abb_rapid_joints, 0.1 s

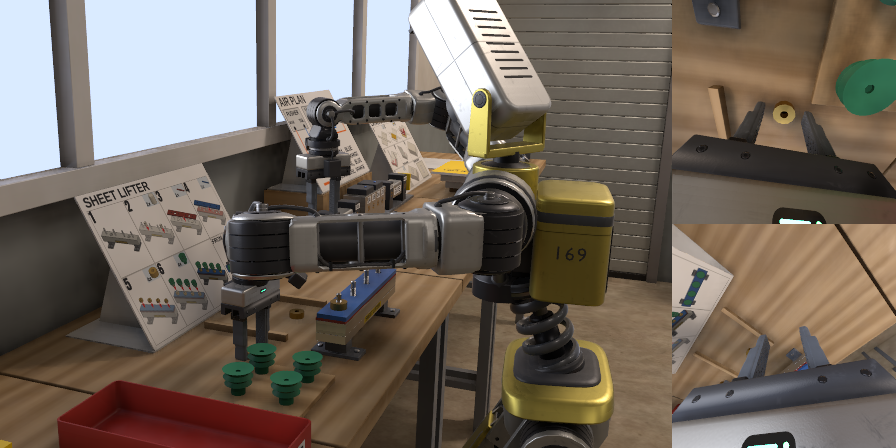R joints 132 56 -125 101 -68 88 78, 431 -299 181, 0 -1 -100, -65 -76 1, 43. L joints 90 29 -100 97 88 -80 56, 442 90 18, 0 0 -100, 22 98 0, 52. Torso joints 380. Base. Camera -4 1193 526, 25 -94 -24, -96 -27 2
T_ROB_R: MoveAbsJ [132.0,55.9,-125.0,101.2,-68.3,87.6,78.2], vmax, fine, tool0;
T_ROB_R: g_MoveTo 43.2;
T_ROB_L: MoveAbsJ [89.6,28.5,-100.1,97.1,88.3,-79.7,56.3], vmax, fine, tool0;
T_ROB_L: g_MoveTo 51.9;
Set_torso [380.3];
Set_base [0.0,0.0,0.0];

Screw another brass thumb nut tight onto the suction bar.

T_ROB_L: MoveAbsJ [89.3,28.5,-100.3,97.1,88.0,-79.5,56.3], vmax, fine, tool0;
